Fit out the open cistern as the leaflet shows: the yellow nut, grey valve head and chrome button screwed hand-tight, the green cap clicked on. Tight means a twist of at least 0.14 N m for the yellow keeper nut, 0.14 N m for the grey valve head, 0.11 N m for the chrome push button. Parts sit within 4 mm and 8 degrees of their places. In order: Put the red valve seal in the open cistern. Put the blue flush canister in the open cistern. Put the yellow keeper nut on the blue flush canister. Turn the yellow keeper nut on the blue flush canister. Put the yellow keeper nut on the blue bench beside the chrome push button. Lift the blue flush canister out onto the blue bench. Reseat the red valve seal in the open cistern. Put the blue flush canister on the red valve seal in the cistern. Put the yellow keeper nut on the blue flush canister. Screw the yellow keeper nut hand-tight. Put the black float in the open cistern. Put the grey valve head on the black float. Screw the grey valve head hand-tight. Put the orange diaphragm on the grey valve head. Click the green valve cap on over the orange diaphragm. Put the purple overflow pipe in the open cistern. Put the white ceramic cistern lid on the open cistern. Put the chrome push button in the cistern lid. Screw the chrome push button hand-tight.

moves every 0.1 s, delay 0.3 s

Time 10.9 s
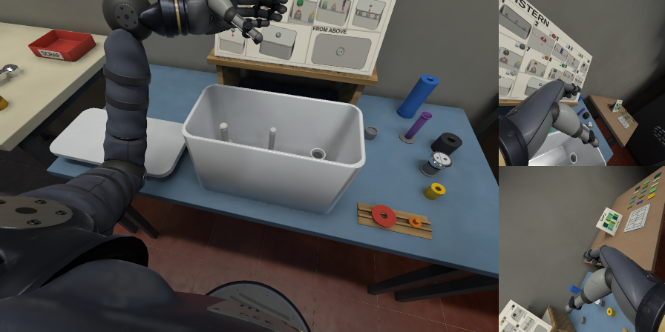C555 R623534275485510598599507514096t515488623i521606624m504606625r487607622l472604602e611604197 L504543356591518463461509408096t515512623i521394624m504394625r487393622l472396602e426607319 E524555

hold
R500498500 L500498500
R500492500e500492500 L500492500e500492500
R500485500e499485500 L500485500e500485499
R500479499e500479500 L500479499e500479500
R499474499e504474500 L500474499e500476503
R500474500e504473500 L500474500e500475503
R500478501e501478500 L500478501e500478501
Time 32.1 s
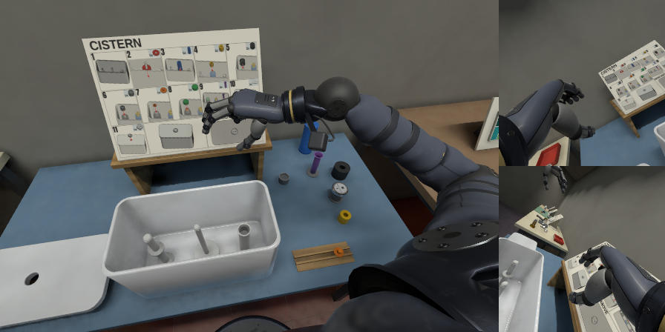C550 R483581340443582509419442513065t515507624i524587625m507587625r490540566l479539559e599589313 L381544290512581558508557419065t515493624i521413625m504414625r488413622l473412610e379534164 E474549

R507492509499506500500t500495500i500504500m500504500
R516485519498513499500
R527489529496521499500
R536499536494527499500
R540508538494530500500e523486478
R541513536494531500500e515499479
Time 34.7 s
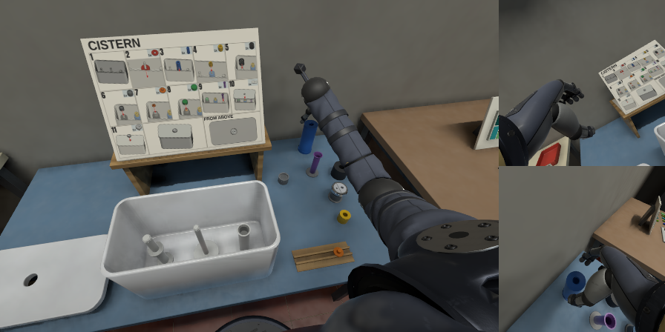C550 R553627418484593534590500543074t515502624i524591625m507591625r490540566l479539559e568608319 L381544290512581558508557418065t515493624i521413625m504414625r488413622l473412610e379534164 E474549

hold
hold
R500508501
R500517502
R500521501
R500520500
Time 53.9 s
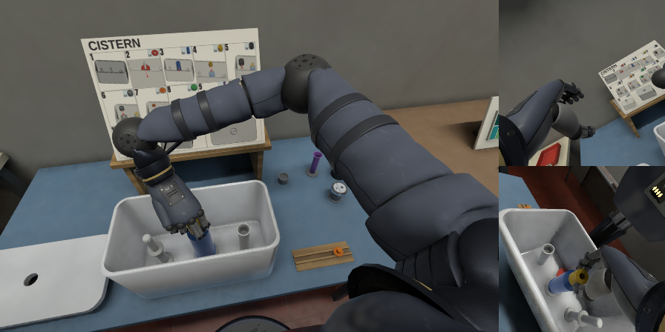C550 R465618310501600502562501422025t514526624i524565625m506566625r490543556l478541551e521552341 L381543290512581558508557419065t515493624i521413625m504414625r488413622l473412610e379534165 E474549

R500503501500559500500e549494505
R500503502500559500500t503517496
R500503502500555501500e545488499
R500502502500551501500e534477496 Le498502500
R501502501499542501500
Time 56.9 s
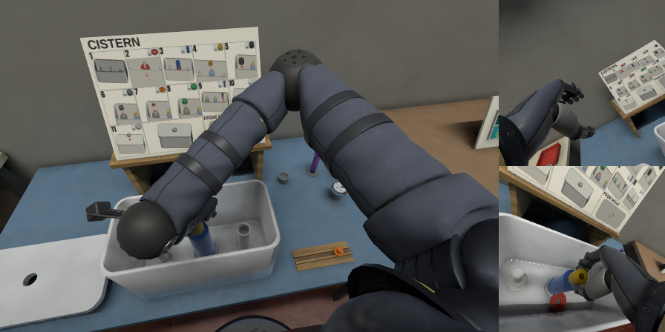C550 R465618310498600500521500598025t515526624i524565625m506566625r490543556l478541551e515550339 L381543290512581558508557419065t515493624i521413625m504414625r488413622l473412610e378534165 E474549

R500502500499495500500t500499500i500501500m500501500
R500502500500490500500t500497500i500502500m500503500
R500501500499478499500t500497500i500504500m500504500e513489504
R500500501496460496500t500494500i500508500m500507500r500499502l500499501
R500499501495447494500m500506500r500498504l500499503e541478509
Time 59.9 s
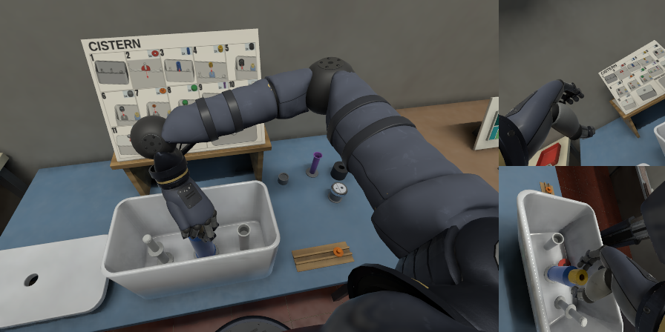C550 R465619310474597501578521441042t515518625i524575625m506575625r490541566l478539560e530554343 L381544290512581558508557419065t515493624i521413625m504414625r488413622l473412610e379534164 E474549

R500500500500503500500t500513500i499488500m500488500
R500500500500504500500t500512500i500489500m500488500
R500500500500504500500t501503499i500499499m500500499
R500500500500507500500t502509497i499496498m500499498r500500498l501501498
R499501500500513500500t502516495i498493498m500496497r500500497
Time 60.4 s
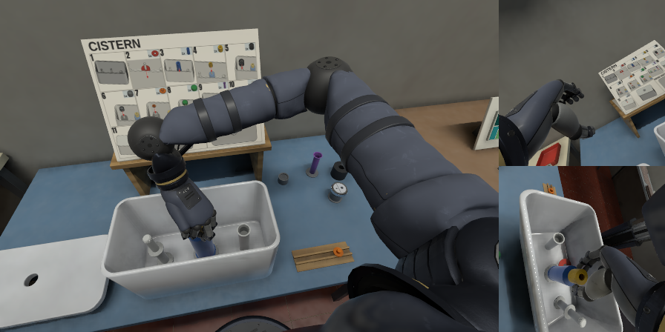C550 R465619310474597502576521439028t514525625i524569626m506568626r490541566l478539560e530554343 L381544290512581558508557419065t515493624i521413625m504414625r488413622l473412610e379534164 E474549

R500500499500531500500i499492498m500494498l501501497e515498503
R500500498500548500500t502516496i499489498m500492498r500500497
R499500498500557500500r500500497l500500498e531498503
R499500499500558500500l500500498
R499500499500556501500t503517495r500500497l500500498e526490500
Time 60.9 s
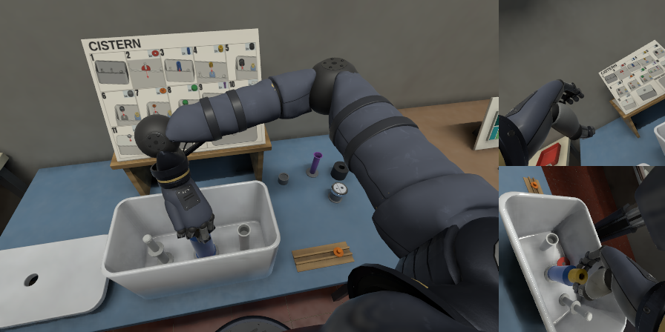C550 R465619310477597511550521416027t514527624i524569625m506568625r490541563l479540557e536554344 L381544290512581558508557419065t515493624i521413625m504414625r488413622l473412610e379534164 E474549

R498500500501554501500
R498500500501551500500r500501497l500501498
R499500501500547500500
R499500501500545501500
R499500501501545500500i498490497r499501499l500501498
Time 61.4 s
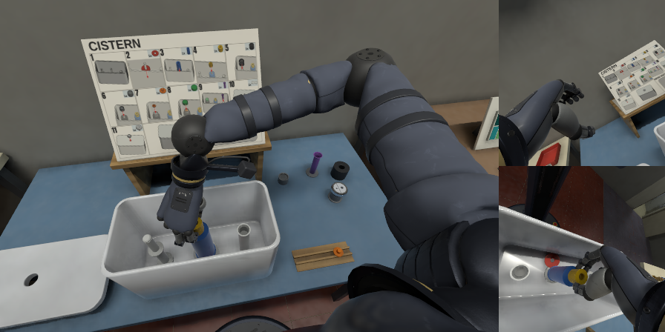C550 R465619309498597526454522414026t515527624i525568626m506567625r491541559l479540554e548549344 L381544290512581558508557419065t515493624i521413625m504414625r488413622l473412610e379534165 E474549

R499500501501545500500
R499501502501547500500
R499501502500549500500
R499500502500552500500
R499500502500555499500
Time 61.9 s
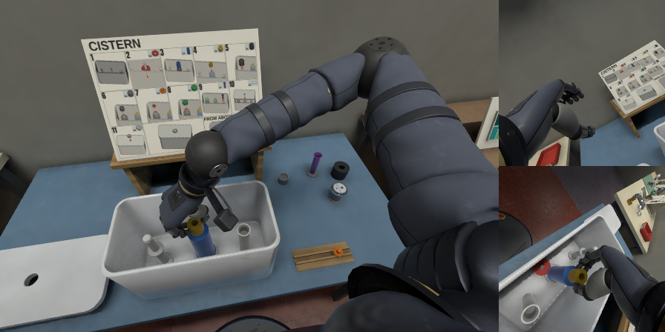C550 R465619310517597519405521476026t515527624i524568626m506567625r490542557l478542551e547548344 L381544290512581558508557419065t515493624i521413625m504414625r488413622l473412610e379534165 E474549

R500501503500558499500
R500501503500559499500e464507496
R501500502500559499500
R501500502500558499500e469502494
R502501502500558499500e467480491
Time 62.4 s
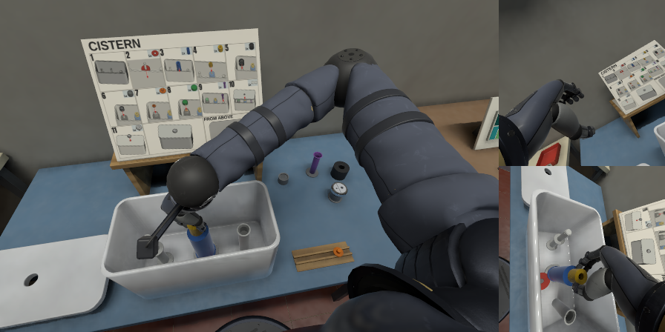C550 R465619310525597495429522567026t516526624i524568625m506567625r490542557l478542551e533553343 L381544290512581558508557419065t515493624i521413625m504414625r488413622l473412610e379534165 E474549

R502500501500559499500e473476492
R502500501500556499500
R502500501500549499500e490496497
R502500501499537500500e494490497
R501500500500519500500
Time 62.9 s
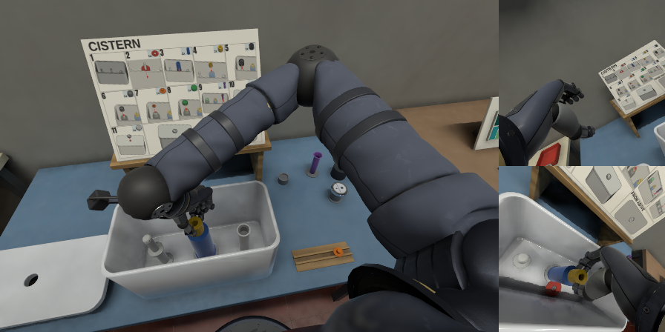C550 R465619310508597476526521594026t515526624i524567625m506567625r490542557l478542551e519549340 L381544290512581558508557419065t515493624i521413625m504414625r488413622l473412610e379534165 E474549

hold
hold
hold
R500500501499499500500t501511498i499495499m500497499
R500500501499497500500t500502500i500499500m500499500
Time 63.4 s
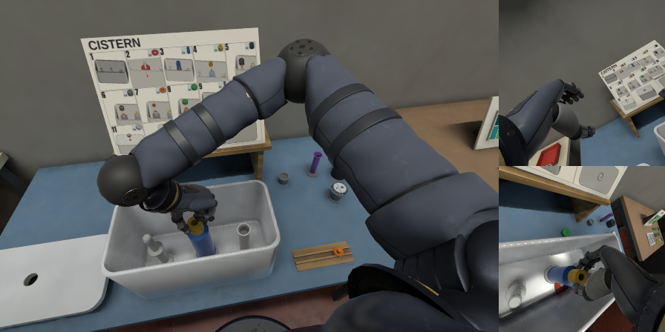C550 R465619310498597475563521575026t515526624i524567625m506566625r490542557l478542551e517546339 L381543290512581558508557419065t515493624i521413625m504414625r488413622l473412610e379534165 E474549

R500500500499492500500t500499500i500501500m500501500
R499500500500484501500t500498500i500503500m500503500
R498500500500468501500t500497500i500504500m500504500
R498500499500454500500t500495500i500506500m500507500r500499501l500499501
R499500498500447500500r500499504e511488502
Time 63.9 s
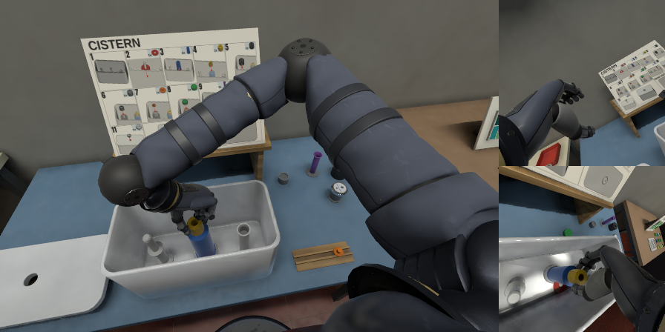C550 R465619310501597474553521582030t515523625i524569625m506568625r490542557l478542551e517545339 L381543290512581558508557419065t515493624i521413625m504414625r488413622l473412610e379534164 E474549

R499500498500445500500l501498505
R499500499500445500500r500499507l501499503
R500500498500445500500l501498503e525491504
R500500498500445500500r500499504l501499503
R500499498499445500500r500500502e531493503
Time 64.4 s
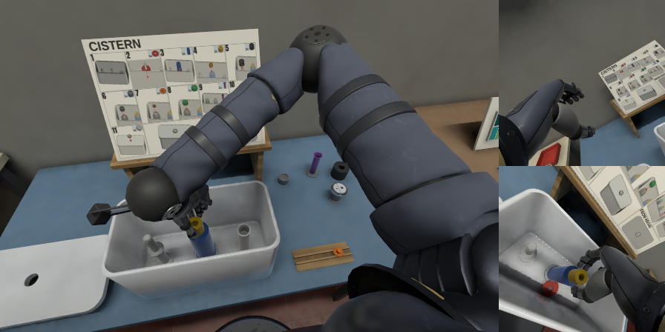C550 R465619310522597486464522591041t515519625i524575625m506575625r490541562l479540555e524541341 L381544290512581558508557419065t515493624i521413625m504414625r488413622l473412610e379534165 E474549

R501499498499446501500l500500502
R501500498499446501500e531495502
R502500498500449501500l500500501
R501500499500453500500l500500501e514484497
R501500499499456500500
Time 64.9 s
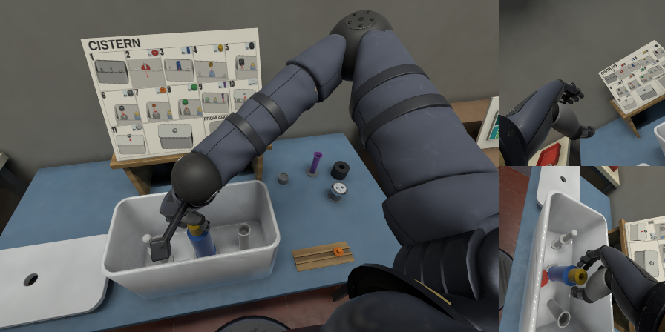C550 R465619309524597511404522517042t515518625i524575625m506575625r490540566l479539558e540537342 L381544290512581558508557419065t515493624i521413625m504414625r488413622l473412610e379534165 E474549

R500499500499459500500
R501500500499460500500
R502500500500459500500e506523505
R502500500500457501500e509544508
R502500501499455500500
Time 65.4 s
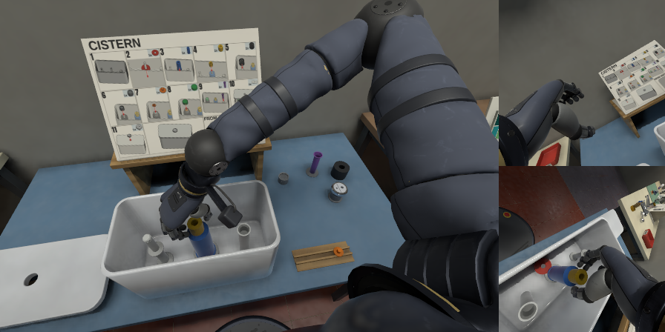C550 R465619310509597525421522442042t515518625i524575625m506575625r490540566l478539559e545533342 L381543290512581558508557419065t515493624i521413625m504414625r488413622l473412610e379534165 E474549

R502501501500450500500
R501500500500446500500
R501500501500445500500
R501500502500445500500e473508499
R501500502500444500500
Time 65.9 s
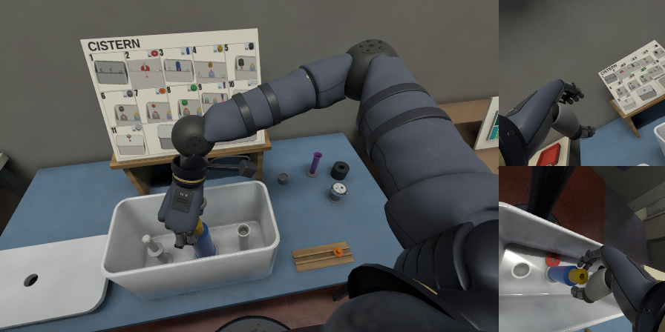C550 R465619309487597522494521402042t515518625i524575625m506575625r490540566l478539559e543550344 L381544290512581558508557419065t515493624i521413625m504414625r488413622l473412610e379534164 E474549

R501500502501447500500e470499496
R500501502501454500500
R499500502501466499500
R500500501501483499500
R500500500501495500500
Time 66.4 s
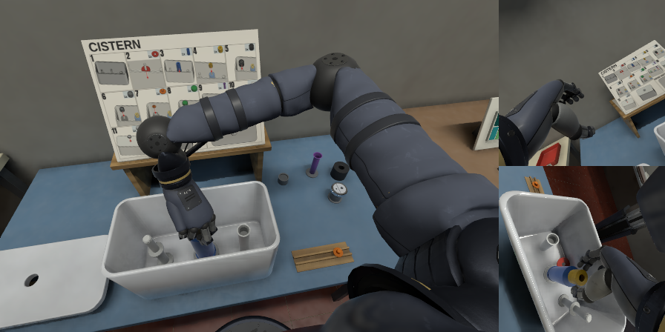C550 R466619310474597501577521440042t515518625i524575625m506575625r490540566l478539559e529552343 L381544290512581558508557418065t515493624i521413625m504414625r488413622l473412610e379534164 E474549

hold
hold
R500500500500502500500t500508500i499493500m500494500
R500500500500503500500t500513500i499488500m500489500
R501500500500503500500t500513500i500488500m500489500
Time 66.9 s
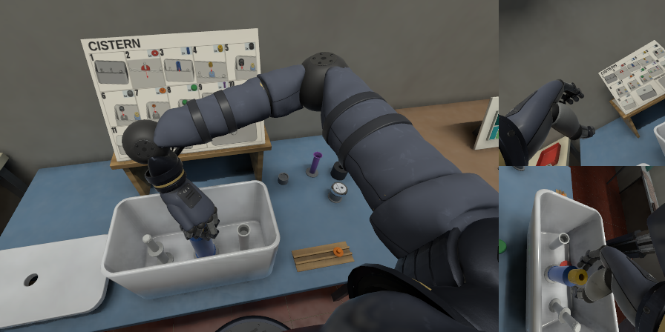C550 R465619310474597498585521452042t515518625i524575625m506575625r490540566l478539559e527552342 L381544290512581558508557419065t515493624i521413625m504414625r488413622l473412610e378534164 E474549

R501500500500504500500t500502499i500498499m500495500
R500500500500507500500t501512496i499495498m500498498r500500499l500501499e504497501
R499500500500513500500t503524492i498490497m500493496r500500497l501501498
R499500499500531500500t504531489i498486496m500489495l501501497
R500500498500548501500i498485495m500488495r500500497e526500504 Le501500500
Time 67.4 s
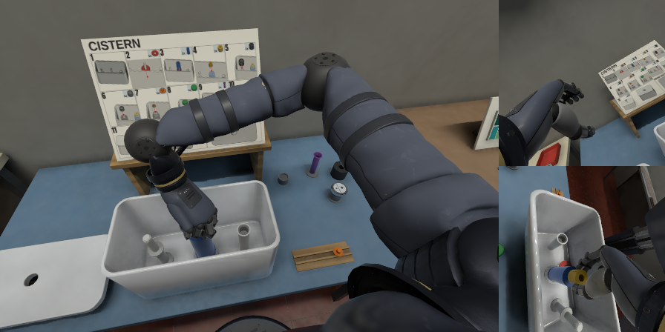C550 R465619310474597500581521446028t514525625i524568625m506567626r490540566l478539559e528552343 L381544290512581558508557419065t515493624i521413625m504414625r488413622l473412610e379534164 E474549

R500500498500557501500t504529489i498483495m499486495r500500497l500500498
R499500498500558500500r500500497l500500498e532494503
R499500499500558500500r500500497l500501498 Le499503501
R498500499501557500500e525486500
R498500499501552501500t505529489m500487495r500501497l500501498e514471497
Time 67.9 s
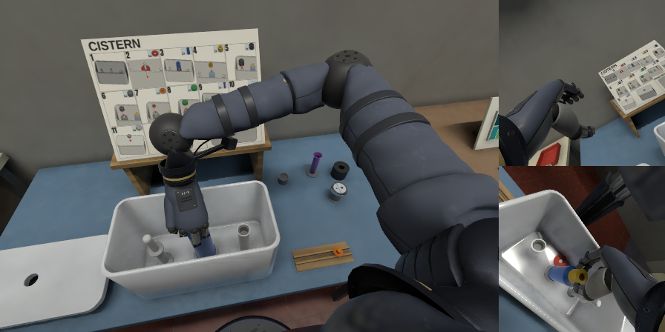C550 R465620309483597519514521403025t514527624i525567625m506567625r490540561l479540555e540552344 L381544290512581558508557418065t515493624i521413625m504414625r488413622l473412610e379533164 E474549

R498500500501547501500e502456494
R499500500500543500500e497458493
R499500501500541500500r500501499l500501498
R499500501500540500500
R499500501501540500500
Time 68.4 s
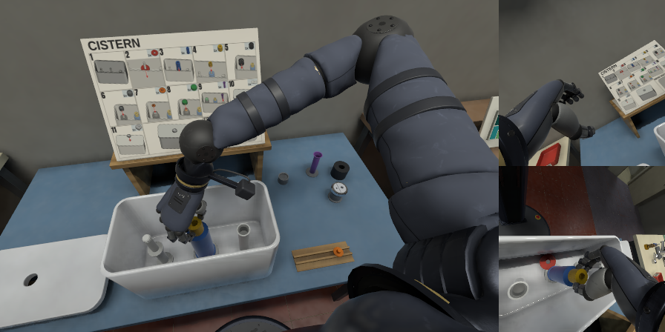C550 R465619310505597525431521431025t515527624i525568625m505567625r490541557l478541552e545536342 L381544290512581558508557419065t515493624i521413625m504414625r488413622l473412610e379534165 E474549

R499500501501541499500i496484495r500501499
R499500501500543499500
R499500502500548500500
R500500502500554500500e475505499
R500500502500558499500
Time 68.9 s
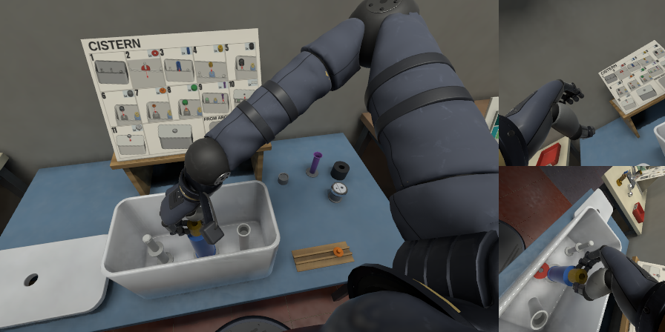C550 R465619310521597515402521497025t515527624i524568625m505567625r490542556l478542550e541533341 L381544290512581558508557419065t515493624i521413625m504414625r488413622l473412610e379534164 E474549

R500500502500559499500
R500500502500559499500e466506495
R501500503500558499500
R502500502500558499500e474509495
R502500502500559499500
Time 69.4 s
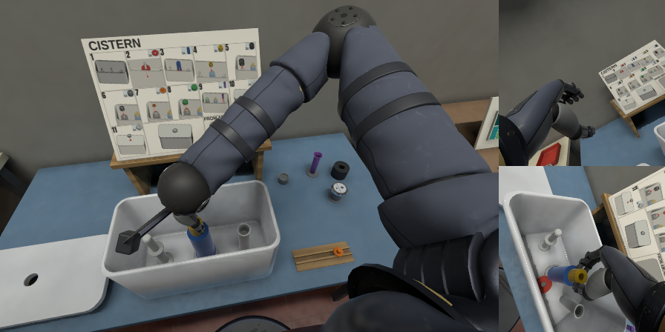C550 R465619310523597489448521583025t515527624i523568625m505567625r490542556l478542550e527536340 L381544290512581558508557419065t515493624i521413625m504414625r488413622l473412610e379534164 E474549

R503500502499554499500e484509496
R503500501499547499500t512530489r499501500
R501499500499532500500
R498499501499514500500t516529489i498484495m500492497
R496499502499504500500
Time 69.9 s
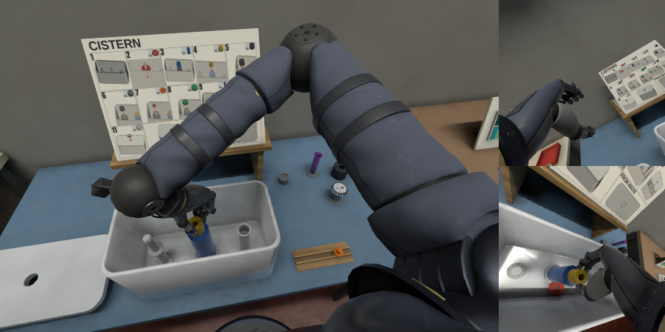C550 R466619310504597475541521589022t507528623i524567625m505564624r490543556l478542550e517541338 L381544290512581558508557418065t515493624i521413625m504414625r488413622l473412610e378534164 E474549

Rt517528489i497482494m500495498
hold
R496499502499490501500
R495499502499475501500t518528489
R494499502499461501500
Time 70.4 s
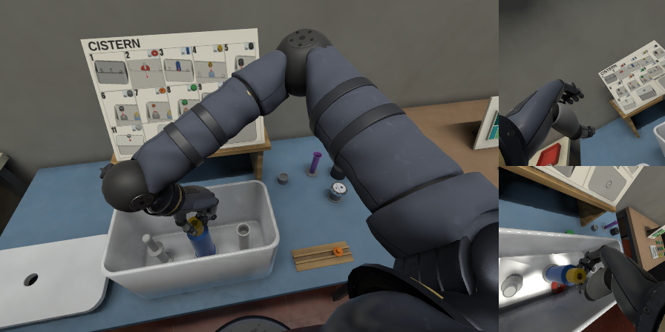C550 R466619310502597475552520583020t508530623i524568625m505562623r490543556l478542550e516542339 L381543290512581558508557419065t515493624i521413625m504414625r488413622l473412610e378534165 E474549

R493499502499450501500e512488502
R492500502499444501500t511528489i498479494m501497499e517487503
R491500501499442501500e522489504
R491500499499442501500t501528489m501500500e526493505
R492500497499441502500t496528489e529494504
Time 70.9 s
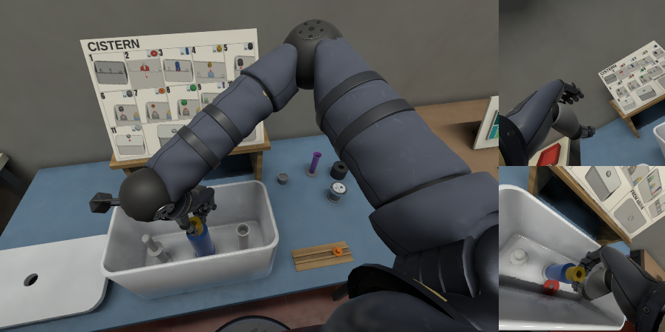C550 R466619310519596482485521596021t522528624i521570625m505559622r490543556l478542550e520538340 L381543290512581558508557419065t515493624i521413625m504414625r488413622l473412610e378534165 E474549

R492500496499441502500t494528489m500502500e533494505
R494500494499441501500e531496503
R497500494499443500500e527495501
R499501494499447500500t501528490m501497500e520490499
R500500494498451501500e512485496
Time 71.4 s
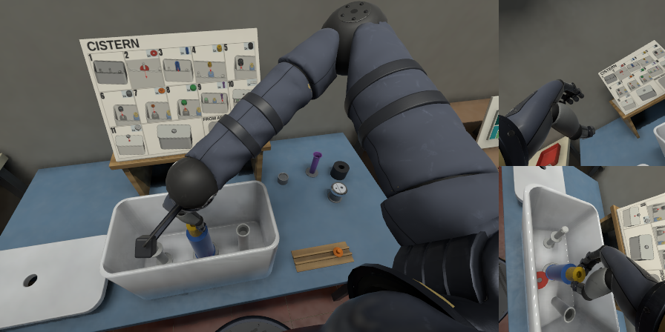C550 R465619311526596507409522536023t518528624i522570626m505561623r490543556l478542550e536534341 L381543290512581558508557418065t515493624i521413625m504414625r488413622l473412610e378534164 E474549

R501500494498456500500e506487496
R502501494499459500500e505495499
R503501495499460500500e506510503
R504501495499460500500e510530508
R504501496499459500500e511546510
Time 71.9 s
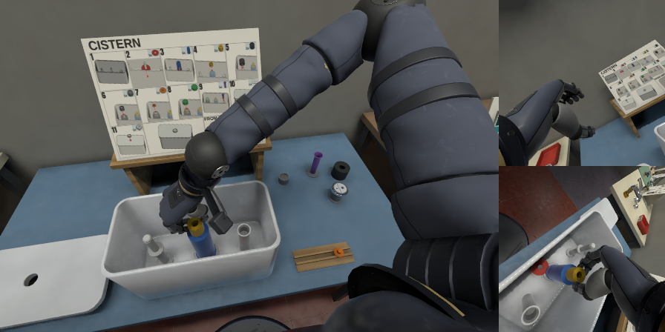C550 R465619310512596523413522455023t516528624i522570626m505562623r490543556l478542550e543529340 L381544290512581558508557418065t515493624i521413625m504414625r488413622l473412610e379534164 E474549

R505501497500455499500e504550508
R506501498500449499500t502528489i499479493e492538504
R506501498500444499500e484522502
R507501500501442499500e476512500
R506501502501442500500e473507499
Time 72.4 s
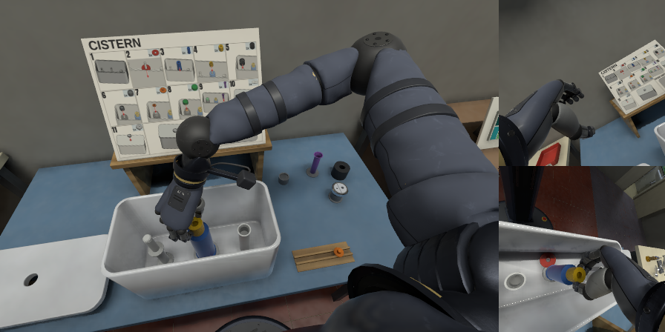C550 R464618310492597524471521407023t515529624i522570626m505563624r490543556l478542550e546548344 L381544290512581558508557418065t515493624i521413625m504414625r488413622l473412610e379534164 E474549

R506501503501442500500e470502497
R505501504501446500500e471498496
R504501504502453500500t508528490i498480494m501494498e475498496
R503501505502466500500e484498497
R502501505501482500500e494498499
